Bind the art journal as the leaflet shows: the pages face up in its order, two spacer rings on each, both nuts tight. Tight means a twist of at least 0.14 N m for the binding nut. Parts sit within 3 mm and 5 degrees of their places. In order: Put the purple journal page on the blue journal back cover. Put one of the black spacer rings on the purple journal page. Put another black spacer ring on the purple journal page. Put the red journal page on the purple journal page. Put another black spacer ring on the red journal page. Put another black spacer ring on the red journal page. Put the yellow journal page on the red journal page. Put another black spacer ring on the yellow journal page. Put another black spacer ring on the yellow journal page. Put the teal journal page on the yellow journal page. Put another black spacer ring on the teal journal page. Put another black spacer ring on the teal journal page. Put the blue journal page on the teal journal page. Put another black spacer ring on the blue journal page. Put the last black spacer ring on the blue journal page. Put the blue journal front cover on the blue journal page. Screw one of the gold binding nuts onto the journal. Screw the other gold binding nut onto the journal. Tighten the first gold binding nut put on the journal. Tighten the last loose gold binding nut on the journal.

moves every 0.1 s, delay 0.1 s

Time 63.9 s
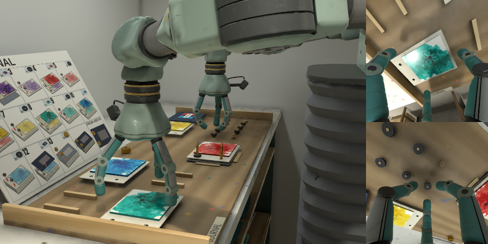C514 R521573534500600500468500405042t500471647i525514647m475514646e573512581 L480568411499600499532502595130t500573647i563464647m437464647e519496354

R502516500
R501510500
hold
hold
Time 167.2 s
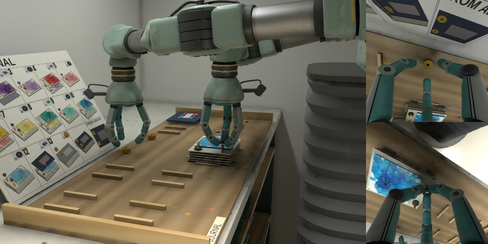C514 R522566474501600500468500405014t500485647i513507647m486508646e544516539 L461571495500600500454500589048t500532647i527484647m472484647e509502442

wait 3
Rt499505498
R501499501m507496497
hold
R501499501
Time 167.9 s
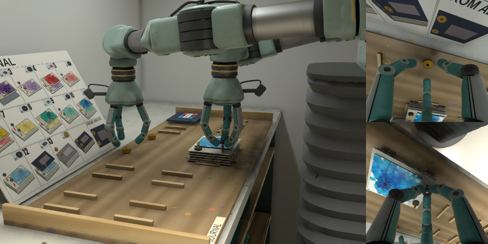C514 R522566474500600500468500405014t500486647i513507647m486508646e544516539 L461571495500600500454500589048t500532647i527484647m472484647e509502442

hold
hold
R502500500
R502502501
hold
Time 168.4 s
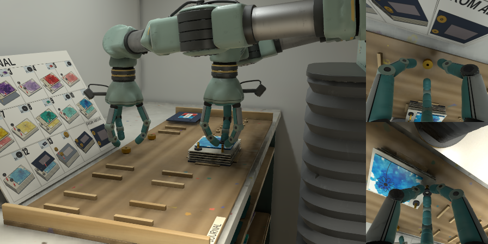C514 R522566474500600500468500405014t500486647i513507647m486508646e544516540 L461571495500600500454500589048t500532647i527484647m472484647e509502442

R501502501
R501501500
R501501499
R502500499
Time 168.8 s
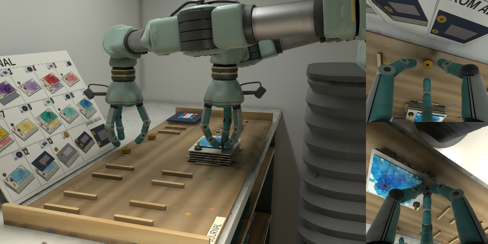C514 R522567474500600500468500405014t500486647i513507647m486508646e545517540 L461571495500600500454500589048t500532647i527484647m472484647e509502442

R502500500
hold
R501500500
hold
hold
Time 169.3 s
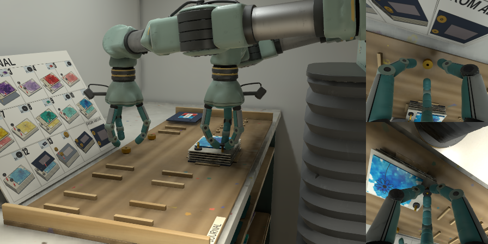C514 R522568474500600500468500405014t500486647i513507647m486508646e545517540 L461571495500600500454500589048t500532647i527484647m472484647e509502442

hold
R501502500i495499498m507495497
R501504500
R501504500
hold
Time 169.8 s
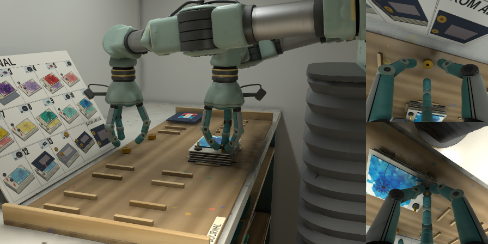C514 R522569474500600500468500405014t500486647i512508647m486508647e545518540 L461571495500600500454500589048t500532647i527484647m472484647e509502442

hold
hold
Rt500503499i496499499m505496498
Rt500501499i499500499m502499499
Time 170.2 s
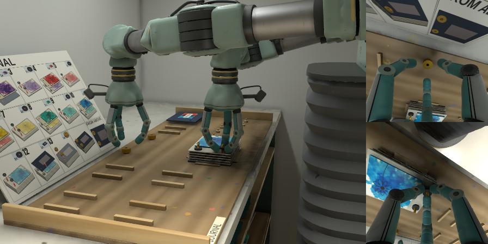C514 R522569474500600500468500405014t500486647i513508647m486508647e545518540 L461571495500600500454500589048t500532647i527484647m472484647e509502442

R501498500t500499500i501500500m499500500
Rt500498500i502501500m498501500
Rt500496500i503502500m497501500
Rt500495500i504502500m496502500
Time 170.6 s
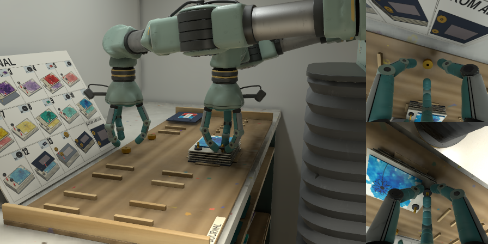C514 R522569474500600500468500405018t500484646i514509647m484509647e545518540 L461571495500600500454500589048t500532647i527484647m472484647e509502442

Rt500486500i510505500m491505500
Rt500477500i516509500m485509500
Rt500469500i521512500m479512499
Rt500466498i524513500m477514499
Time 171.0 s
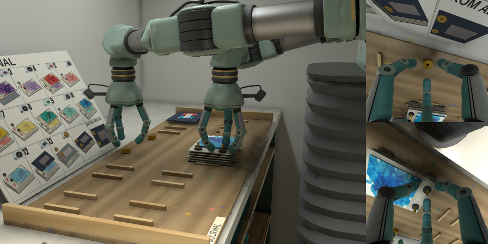C514 R522569474500600500468500405055t500462646i529517647m470517647e545518540 L461571495500600500454500589048t500532647i527484647m472484647e509502442

Rt500470499i524514500m476514500
Rt500475499i525514499m476514499
Rt500487501i520511499m481511499
Rt500493501
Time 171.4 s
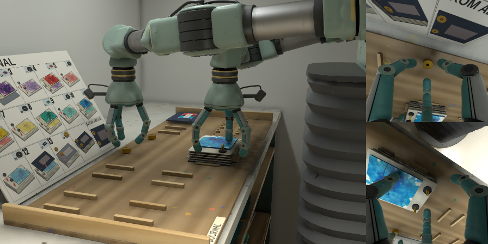C514 R522569474500600500468500405121t500429645i558534647m442534647e545518540 L461571495500600500454500589048t500532647i527484647m472484647e509502442

Rt500496502m495503500
Rt500497501
Rt500500501
Rt500501500
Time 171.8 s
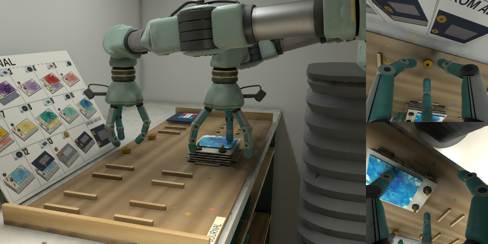C514 R522569474500600500468500405131t500426647i563536647m436537647e545518540 L461571495500600500454500589048t500532647i527484647m472484647e509502442

hold
Rt500501499
R501498500t500501499
R501494500
R501489502
R500483506
R499479513t500500501
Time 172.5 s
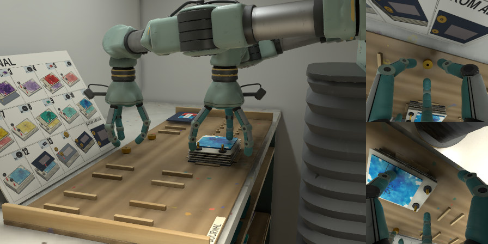C514 R522567475500600500468500405131t500427646i563536646m436537647e545516540 L461571495500600500454500589048t500532647i527484647m472484647e509502442

R497482523
R495487533
R494494540
R494497543
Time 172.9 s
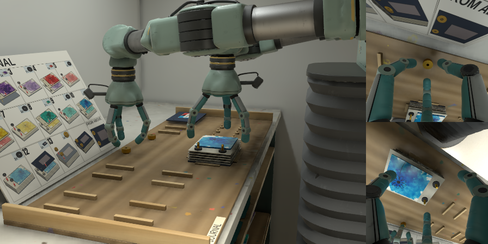C514 R520562483500600500468500405131t500427647i563536646m436537647e547512549 L461571495500600500454500589048t500532647i527484647m472484647e509502442

R494499543500497500500
R493499542501492500500
R493499542501485500500
R493498542501477501500
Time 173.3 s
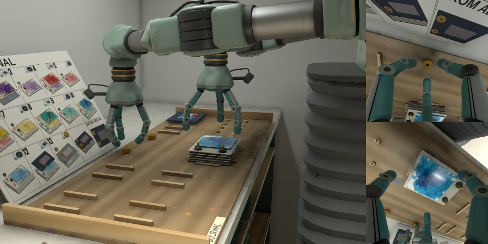C514 R518561499500600500474500403131t500427647i563536646m436537647e553509561 L461571495500600500454500589048t500532647i527484647m472484647e509502442

R493498543500468500500
R493498543500461500500
R493499542500456500500e516488522
R493499542500454501500e516486521
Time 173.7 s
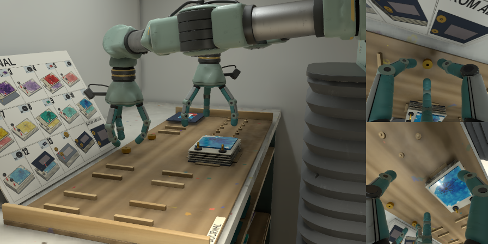C514 R515561515500600500514500401131t500427647i563536646m436537647e560503570 L461571495500600500454500589048t500532647i527484647m472484647e509502442

R493499542501453501500e516487519
R493498542501452500500
R493498541501452500500
R494499541500452500500
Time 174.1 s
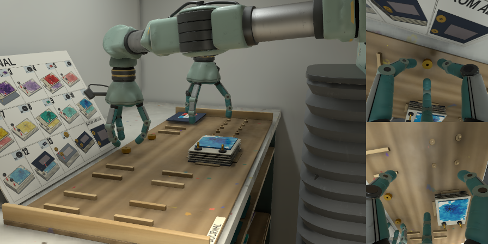C514 R512561531500600500567501426131t500427647i563536646m436537647e566498577 L461570495500600500454500589048t500532647i527484647m472484647e509503442

R494499541500452500500
R493498541500452501500
R493498542500452501500
R493498542500453501500
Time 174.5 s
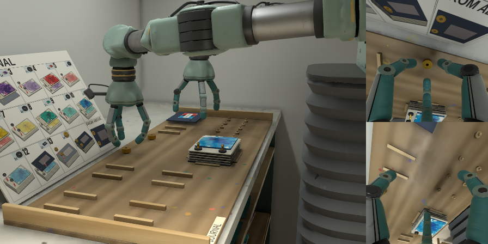C514 R509562546499600500597501477131t500427647i563536646m436537647e571493582 L461571495500600500454500589048t500532647i527484647m472484647e509503442

R493498542501453500500
R493498542501452501500
R494498541500452501500
R494499541500452501500
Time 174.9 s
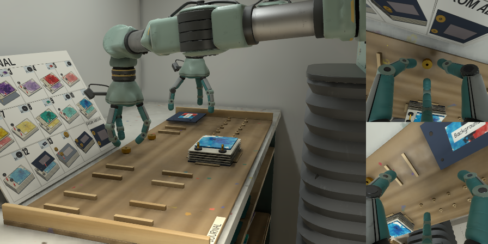C514 R507561562499600499594501535131t500427647i563536646m436537647e574490584 L461571495500600500454500589048t500532647i527484647m472484647e509503442

R493499541500453500500
R493499541501455500500
R493500540501460500500
R494503537500466501500
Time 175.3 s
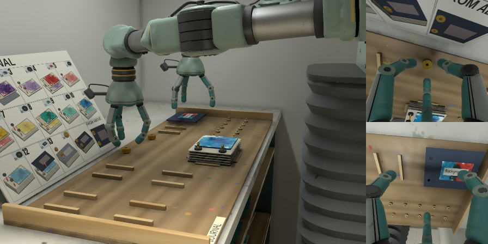C514 R504562577500600498560501580131t500427647i563536646m436537647e573489584 L461571495500600500454500589048t500532647i527484647m472484647e509503442

R496509530500475501500
R498515521500483500500
R499516511501491500500
R500512504
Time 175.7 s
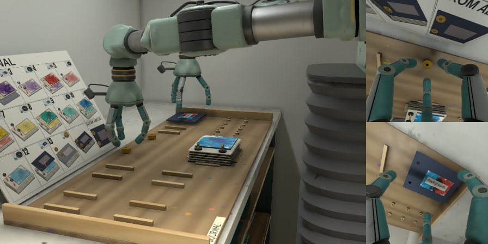C514 R502566588500600498533502594131t500427647i563536646m436537647e571492582 L461571495500600500454500589048t500532647i527484647m472484647e509503442

R501506500
R501502499
hold
hold
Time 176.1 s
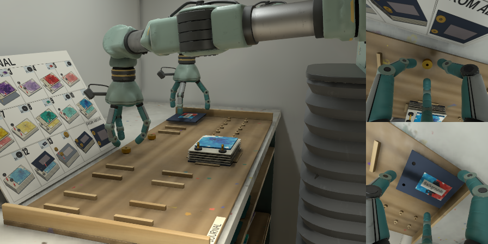C514 R502569589500600498532502595131t500427647i563536646m436537647e571493582 L461571495500600500454500589048t500532647i527484647m472484647e508503442

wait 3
R501497497
hold
R501497497
hold
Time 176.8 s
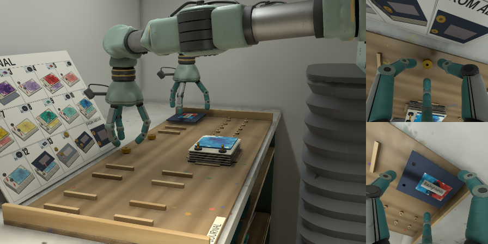C514 R502569588500600498532502595131t500427647i563536646m436537647e571493582 L461571495500600500454500589048t500532647i527484647m472484647e509503442

hold
hold
R501507498
R501515498
R501520497
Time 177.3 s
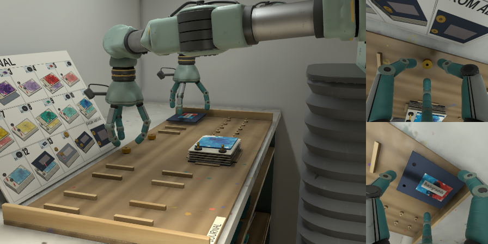C514 R502571588500600498532502595131t500427647i563536646m436537647e571495582 L461571495500600500454500589048t500532647i527484647m472484647e509503442

R502518498
R502512498
hold
hold
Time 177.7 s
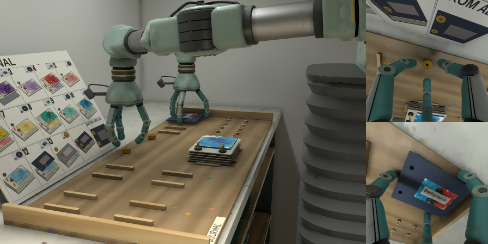C514 R502577588500600498532502595131t500427647i563536646m436537647e570498581 L461571495500600500454500589048t500532647i527484647m472484647e509503442

hold
hold
hold
R501497499
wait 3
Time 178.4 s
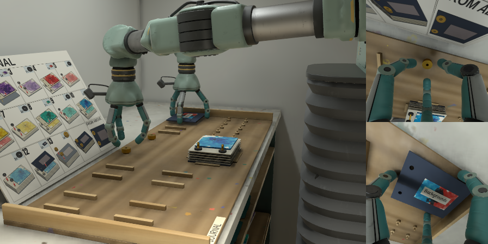C514 R502576588500600498532502595131t500427647i563536646m436537647e570498581 L461571495500600500454500589048t500532647i527484647m472484647e509503442

Rt500504500i496498500m503498500
Rt500512500i489494500m510494500
Ri489494500m510494500
Rt500506500i495498500m505497500
Rt500499501i494497502m505497502
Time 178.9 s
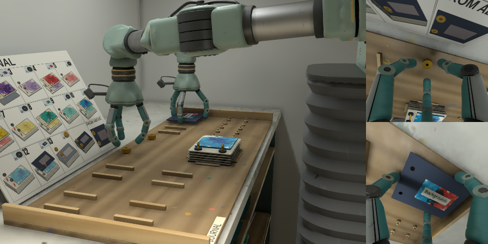C514 R502576588500600498532502595119t500434647i558534646m441534646e570498581 L461571495500600500454500589048t500532647i527484647m472484647e509503442

Rt500503501i488493502m512494502
Rt500508501i483490502m517491502
Rt500509501i484492501
Rm516493501
Ri484494501
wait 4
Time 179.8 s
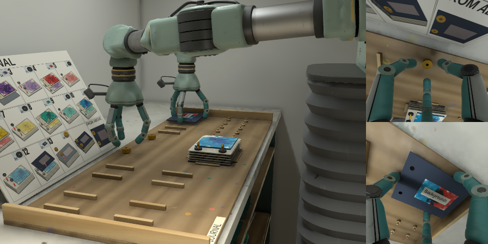C514 R502576588500600498532502595117t500434647i558531647m442532647e570498581 L461571495500600500454500589048t500532647i527484647m472484647e509503442

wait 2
R501490498
R502481497
R502466490i483494501m516494501
R505459480
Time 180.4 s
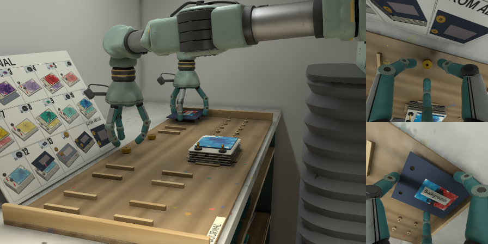C514 R502571587500600498532502595117t500434647i558532647m442532647e571495582 L461571495500600500454500589048t500532647i527484647m472484647e509503442

R507464463
R510477448
R512489437
R512495433
